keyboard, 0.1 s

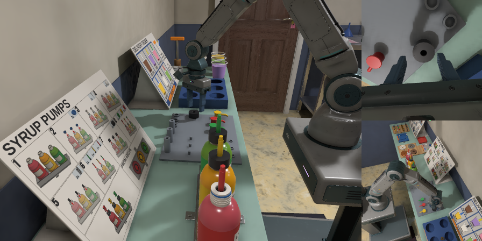R 59 412 944, 0 100 0, -67 0 75, 55. Camera 1265, 0 45 89, 100 0 0

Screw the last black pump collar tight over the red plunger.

> a2 f3
